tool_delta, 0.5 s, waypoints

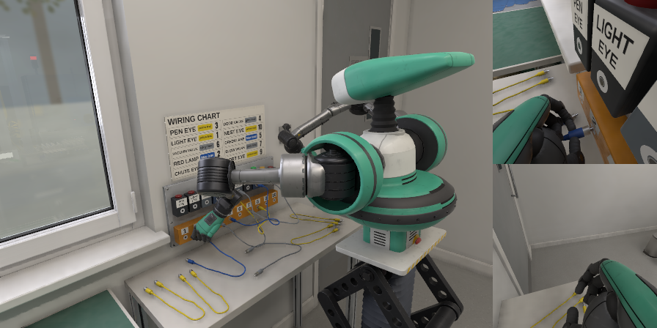R 238 384 1276, -6 85 53, 99 0 10, 10, tips 17 29 106, 17 65 108, 6 43 74, -10 40 66, -21 39 59. L -198 582 1071, -22 86 46, 72 -17 67, 0, tips 17 -38 105, 19 -60 107, 6 -45 63, -10 -43 56, -22 -42 51. Base. Camera 666, -1 27 96, 100 5 0

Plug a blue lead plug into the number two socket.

R500499501500500500501t500500500i500500500m500500500r500500500l500500500 L507501503500500500499t504480487i503519487m500500500r500500500l501501501 B500500500
